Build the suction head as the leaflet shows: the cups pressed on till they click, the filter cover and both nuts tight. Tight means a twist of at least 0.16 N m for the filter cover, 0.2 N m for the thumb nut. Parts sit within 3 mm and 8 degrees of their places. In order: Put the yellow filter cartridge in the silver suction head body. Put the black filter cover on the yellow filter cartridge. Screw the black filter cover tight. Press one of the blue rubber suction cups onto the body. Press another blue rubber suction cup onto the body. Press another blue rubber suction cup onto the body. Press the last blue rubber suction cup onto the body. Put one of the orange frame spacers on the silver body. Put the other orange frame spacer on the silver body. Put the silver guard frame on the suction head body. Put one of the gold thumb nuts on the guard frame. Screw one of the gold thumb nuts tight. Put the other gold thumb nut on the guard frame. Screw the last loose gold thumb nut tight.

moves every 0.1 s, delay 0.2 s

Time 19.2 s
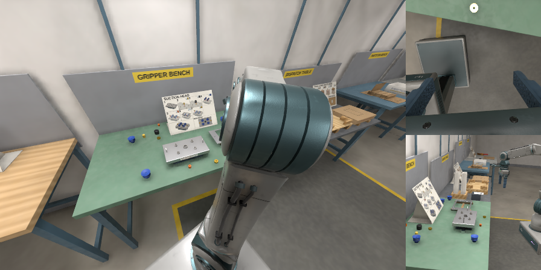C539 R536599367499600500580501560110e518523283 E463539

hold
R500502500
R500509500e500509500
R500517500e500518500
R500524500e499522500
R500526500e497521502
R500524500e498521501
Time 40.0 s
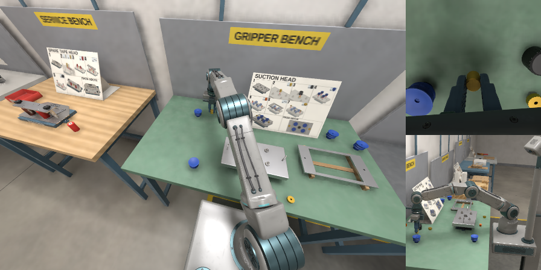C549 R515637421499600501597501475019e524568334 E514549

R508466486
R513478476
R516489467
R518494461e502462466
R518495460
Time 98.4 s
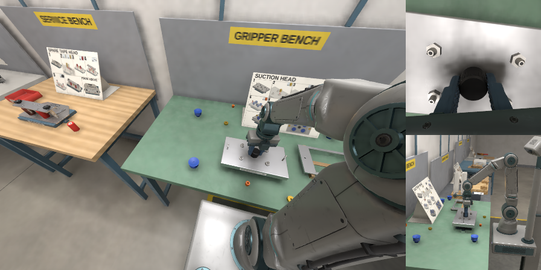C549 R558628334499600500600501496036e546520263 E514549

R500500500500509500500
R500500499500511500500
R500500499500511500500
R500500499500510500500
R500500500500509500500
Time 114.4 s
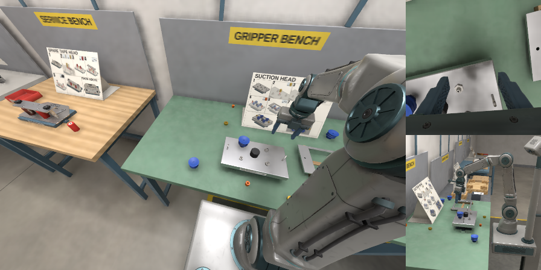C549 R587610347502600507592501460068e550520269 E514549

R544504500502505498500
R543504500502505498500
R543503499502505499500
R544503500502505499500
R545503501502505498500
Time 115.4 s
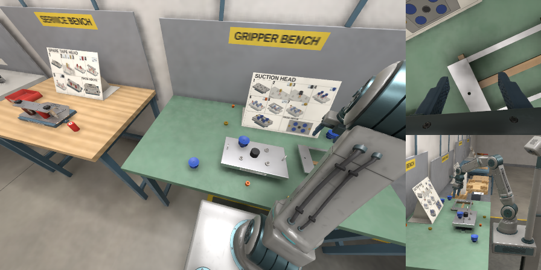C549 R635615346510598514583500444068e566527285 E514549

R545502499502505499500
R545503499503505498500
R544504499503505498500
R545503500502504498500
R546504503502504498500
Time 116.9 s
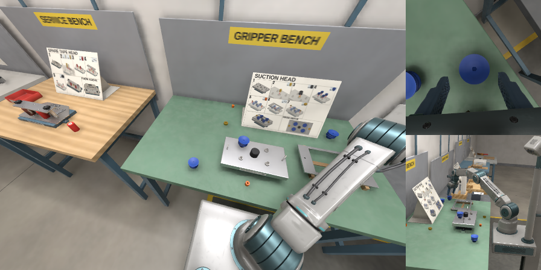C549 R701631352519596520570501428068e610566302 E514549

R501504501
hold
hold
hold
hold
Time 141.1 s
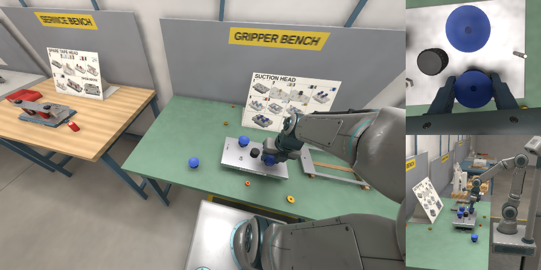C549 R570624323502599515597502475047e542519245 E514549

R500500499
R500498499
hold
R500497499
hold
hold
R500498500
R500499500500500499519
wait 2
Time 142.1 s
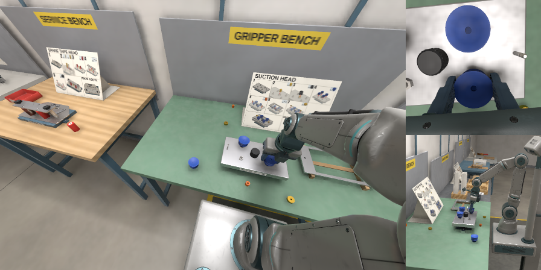C549 R570623323502599515597502475047e542519244 E514549

hold
R500498500
R500490499
R499480498499500500500
R493474498
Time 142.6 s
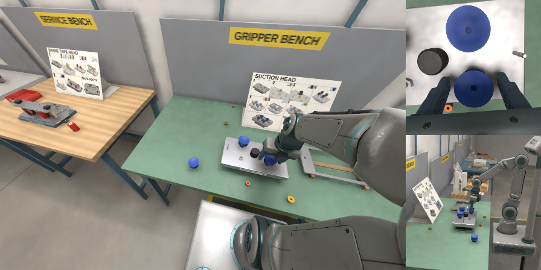C549 R570623323503599515597501475066e542520244 E514549

R485474500498500500500
R473482503
R464491505498500501500
R459498504498500501500
R458502504498500501500
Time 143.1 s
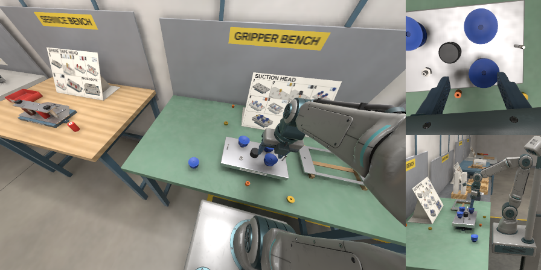C549 R563611323503599513597500475066e540521237 E514549

R457504504497500501500
R457505504497500501500
R456504504498500501500
R456503503498500501500
R457503504498500502500
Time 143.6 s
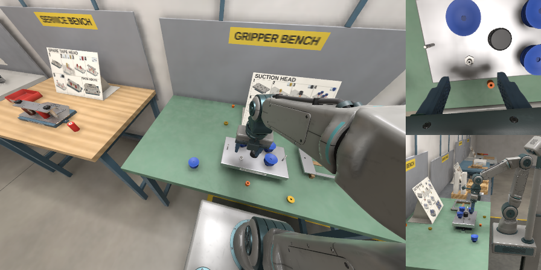C549 R541612325502600508597500475066e540520240 E514549

R458503505498500502500
R457503504498500501500
R456504504498500501500
R457506504498499501500
R459509503498499501500
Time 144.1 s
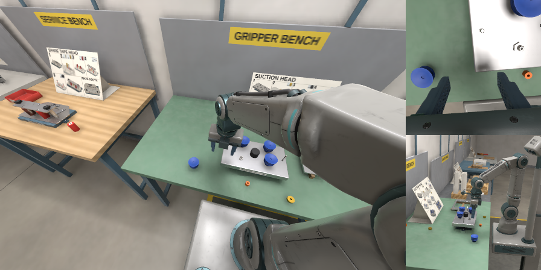C549 R518614327501600505597501475066e540519249 E514549

R462516502498500501500
R465522501
R469526501499500501500
R474527502
R484524502
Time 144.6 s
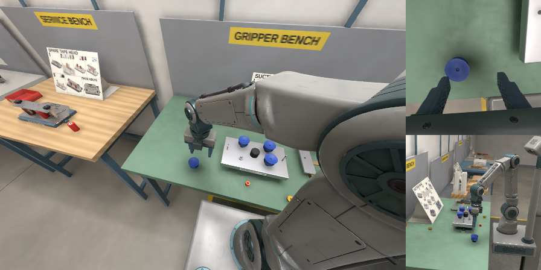C549 R496621329500600501597500475066e539520265 E514549

R495519500
R501512499
R501506499
R500503499
R500502499
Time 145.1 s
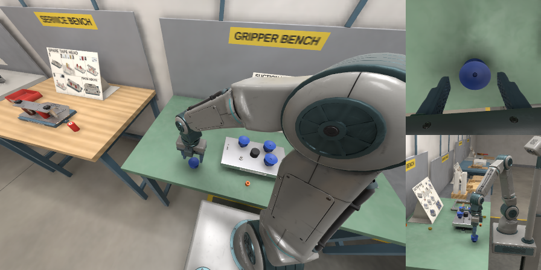C549 R489632329499600501597501475066e537522277 E514549

hold
hold
hold
R501504500
R502509499
R502515499
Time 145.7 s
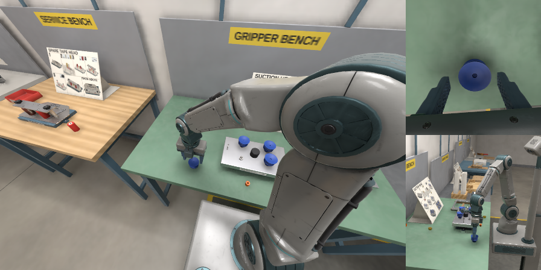C549 R489633329499600501597501475066e537522278 E514549

R501517499
R500515499
R500510500
hold
hold
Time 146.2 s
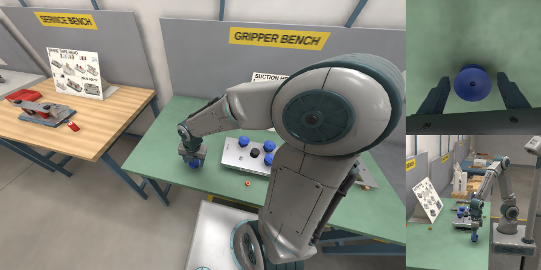C549 R490640329499600501597501475066e536524282 E514549

R500500500
R500500500500500500460
R500500500500500500460
R501500500500500500460
R501500500500500500490
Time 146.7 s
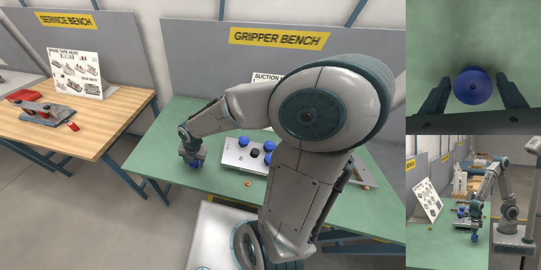C549 R490641329499600501597501475049e536524283 E514549

R500500500500500500490
R500500500500500500490
hold
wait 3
R501488500
R502475500
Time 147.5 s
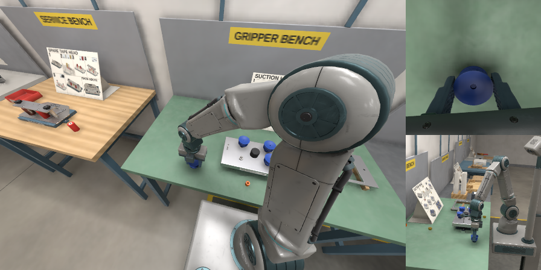C549 R490641329499600501597501475049e536524283 E514549

R503464500
R504459500
R510460500
R519465500
R530471502
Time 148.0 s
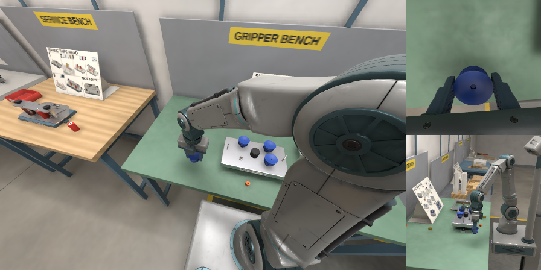C549 R491625329499600501597501475049e538521272 E514549

R539476502
R543480501
R543483499
R544488499
R545494500
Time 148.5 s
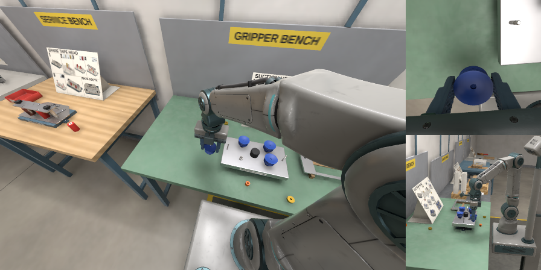C549 R510612329498600501597502475049e540519256 E514549

R546498500
R545501500
R542507500
R536513501
R524515501
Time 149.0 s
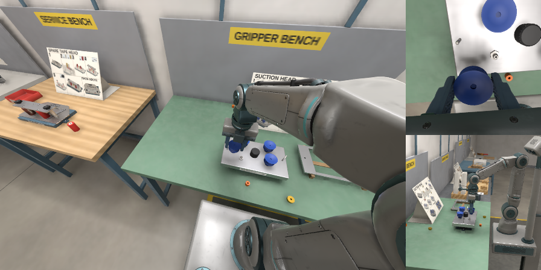C549 R533610329498600501597502475049e540519248 E514549

R511515500
R503511500
R501507501
R500504500
hold
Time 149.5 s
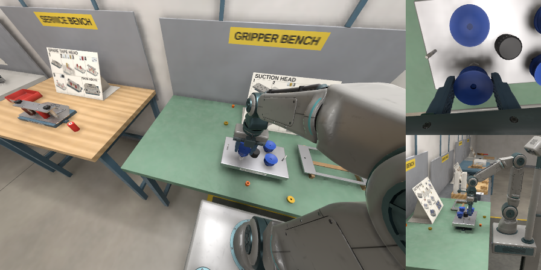C549 R542616329499600501597501475049e541519250 E514549

hold
R500500500
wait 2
R501502500
R502505500
R501506500
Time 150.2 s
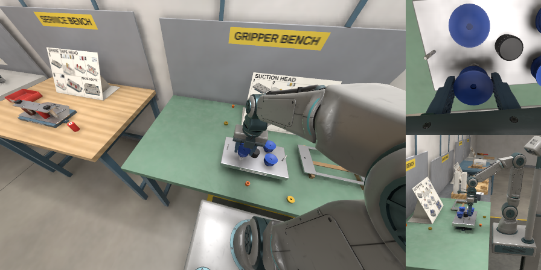C549 R542618329499600501597501475049e542519251 E514549

R500505500
R500505500
R500504500
R500503499
R500503499
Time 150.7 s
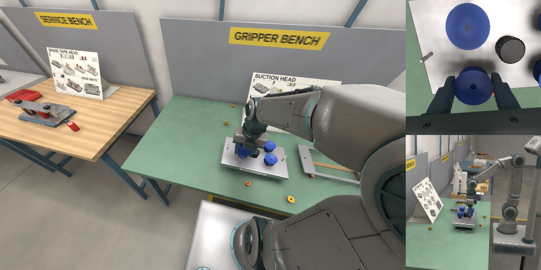C549 R543621329499600501597501475049e542519253 E514549

R501504500
R501504501
R500503500
R500503500
R500504500
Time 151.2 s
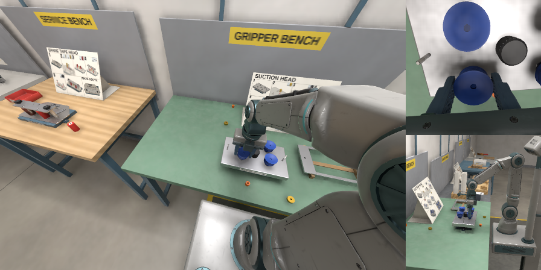C549 R543622329499600500597501475049e542519254 E514549

R500504500
R500504500
R501505500
R501506500
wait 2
R501505500
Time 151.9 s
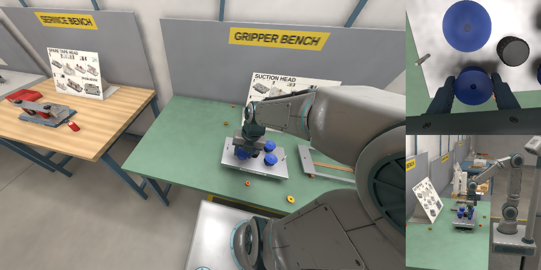C549 R543623329499600501597501475049e542519255 E514549

R501503500
R501501500
R501499500
hold
R501498500
hold
hold
hold
R501499500
R500500500500500500515
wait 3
R501498500
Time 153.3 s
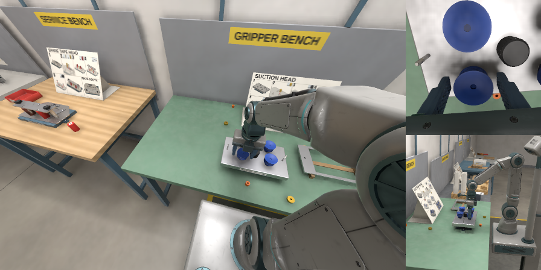C549 R542623329499600501597501475064e542519254 E514549

R501489500
R500479501
R499473508
R498474518501502500500
R496482530502503499500
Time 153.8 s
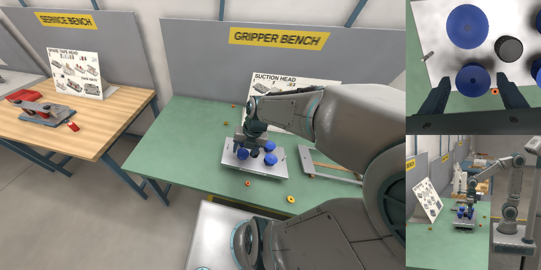C549 R543617330499600501597501475064e542519252 E514549

R495492539503503499500
R495500545504504498500
R496504545505506498476
R496505545506506497500
R496505545506506497500
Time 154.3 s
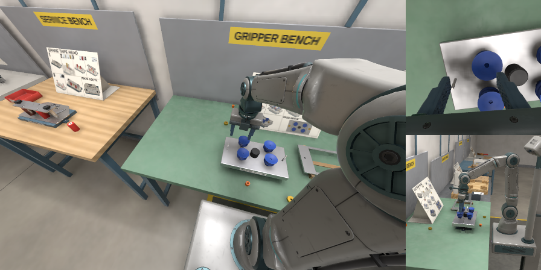C549 R541611348502600506595500469064e544519262 E514549

R497505545506506497500
R498505545506506498500
R497505545506506498500
R497505545506506497500
R496505544506506497500
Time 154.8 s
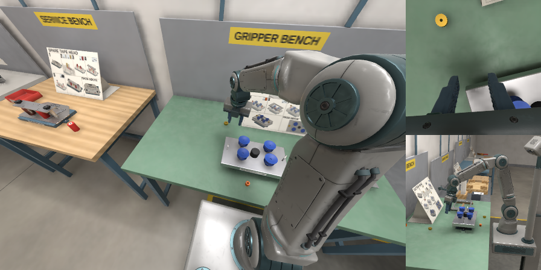C549 R539614372507599515591500458040e546523281 E514549

R497505543506506497500
R497505543506506497500
R496504544506506497500
R497504544506506497500
R498504543506506498500
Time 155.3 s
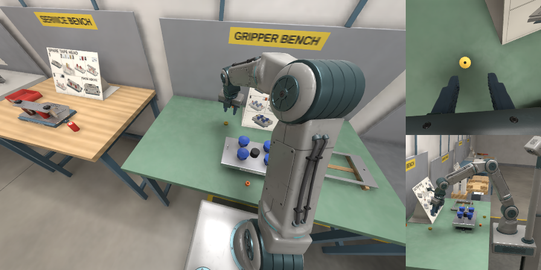C549 R537617396515596523586499448040e544531299 E514549

R504505542505505498500
R510507541504504498500
R515510539503503498500
R517511538
R519511538502501499500
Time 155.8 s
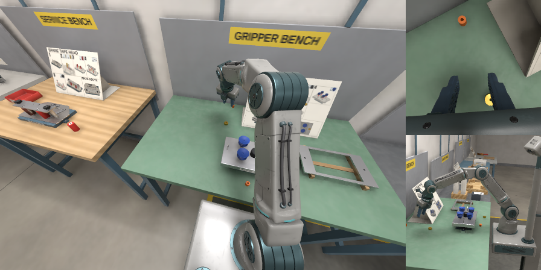C549 R539620418521593529580500440040e540543316 E514549

R520513536502502499500
R517520530502501499500
R514526524
R510523516e507522514
R506517509
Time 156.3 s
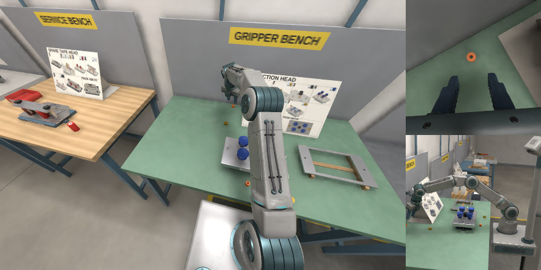C549 R548628436524592531579500438040e542559331 E514549

R503510504
R501507502
hold
R501501500
hold
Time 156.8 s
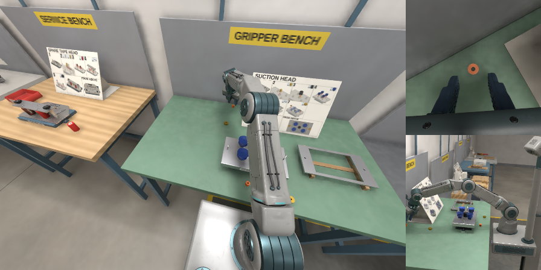C549 R551636440524592531579501438040e544567336 E514549

hold
R501504501
R502507503
R504511505
R505512505
R504513505
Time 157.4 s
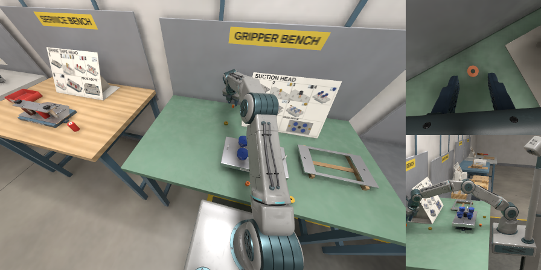C549 R552638441524592531579501439040e544568337 E514549

R504514505
R503511504
R502507502
hold
hold
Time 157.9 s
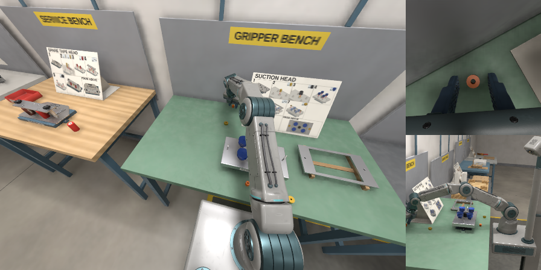C549 R553644443524592531579501438040e545574340 E514549

R500500500500501500460
hold
R500500500500500500500
hold
hold
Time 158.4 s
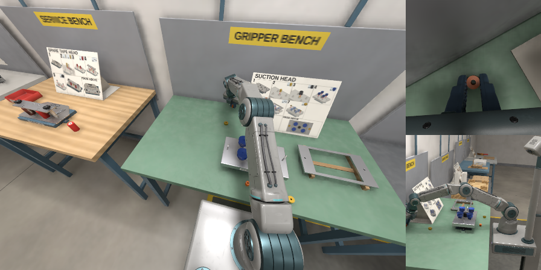C549 R554645443524592531578501438017e545574340 E514549

hold
R498489496
R495478493
R492468489
R490466485
R488469477
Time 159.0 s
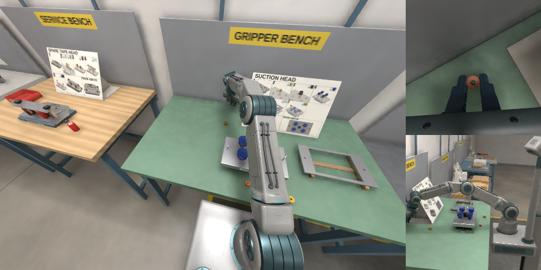C549 R552639442524592531579501438017e545571338 E514549

R486476470
R486483465
R486486462
R485487461
R484487461
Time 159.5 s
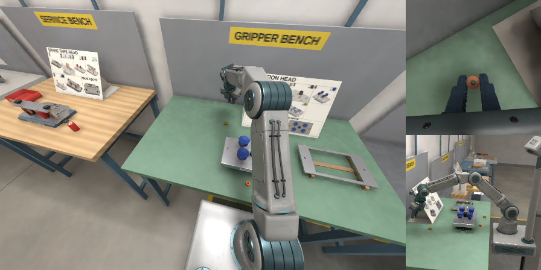C549 R545625427524592531579501438017e542553326 E514549

R484487461
R484487460
R486488460
R489489460
R493490458
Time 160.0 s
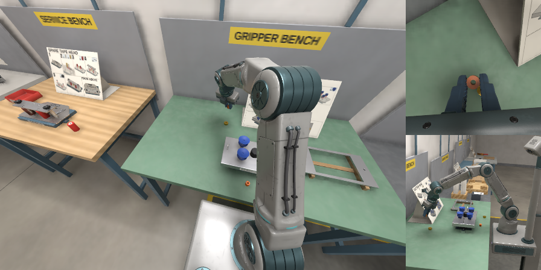C549 R538619408524592532579501438017e539537309 E514549

R496491457
R497492457
R497494457
R497494457
R497493456
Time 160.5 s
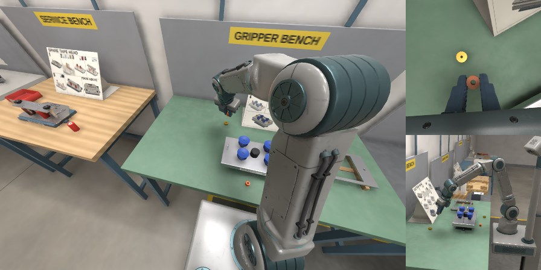C549 R534614386524592532579501438017e538526289 E514549

R496493457
R496495457
R496497458
R495500458
R494504458
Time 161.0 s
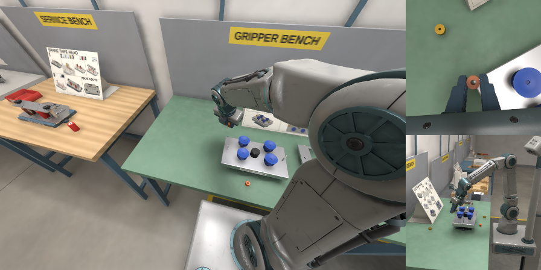C549 R531611360524592531579501438017e540520269 E514549

R495508461
R496511474
R497513488
R498510497
R499505499
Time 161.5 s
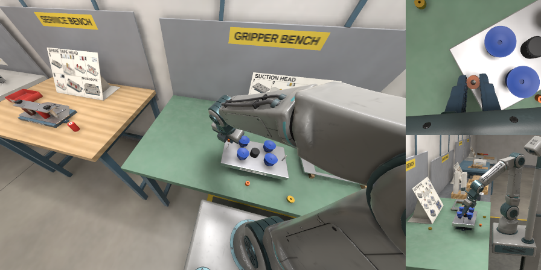C549 R529614342524592531579501438017e543519253 E514549

R500502500
R500502500
hold
hold
hold
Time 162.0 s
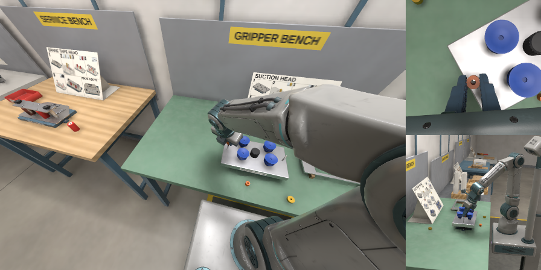C549 R528617341524592531578501438017e542519254 E514549

R501501501
hold
R501502501
R500503500
R500503500
R500503500
R501503500
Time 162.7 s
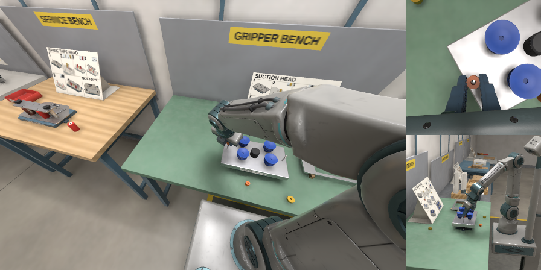C549 R529618342524592531578501438017e542519255 E514549

R501503500
R500502500
R500502500
hold
hold
